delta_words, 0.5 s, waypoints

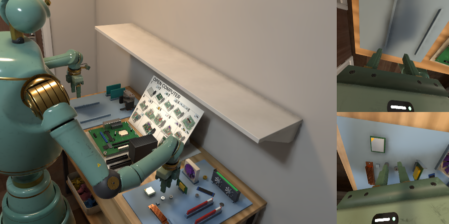R 90 904 862, -1 100 -1, 57 1 82, 26. L -425 833 1442, 0 100 0, 63 0 -78, 58. Base. Camera 964, 6 53 85, 99 -11 0

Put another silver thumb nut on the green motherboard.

R right 26 down 18 near 13 ccw 16 L right 0 B500500500
